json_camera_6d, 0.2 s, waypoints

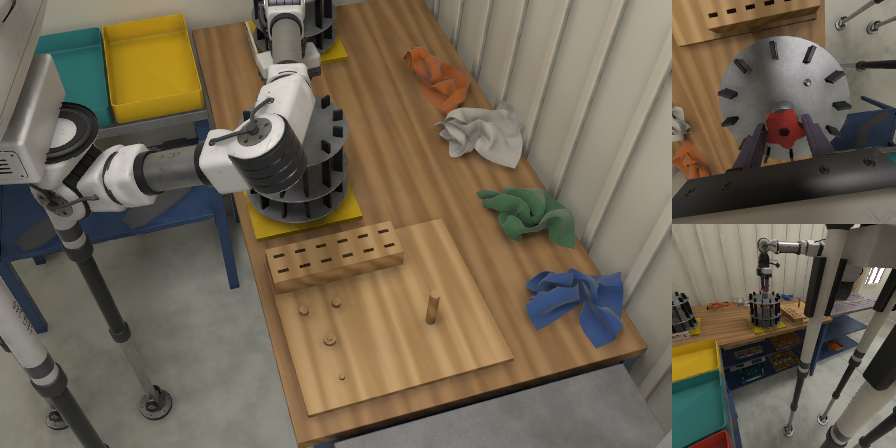R -88 -236 1382, 0 64 77, -94 27 -22, 49. Base. Camera 1987, 0 -64 -77
{"arm": {"position": [-0.088, -0.236, 1.382], "rotation": [0.345, 0.720, -0.603, -0.939, 0.268, -0.217], "gripper": 0.049}, "base": [0.000, 0.000, 0.000]}

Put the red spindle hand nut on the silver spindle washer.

{"arm": {"position": [-0.088, -0.236, 1.382], "rotation": [0.346, 0.719, -0.603, -0.938, 0.269, -0.218], "gripper": 0.064}, "base": [0.000, 0.000, 0.000]}
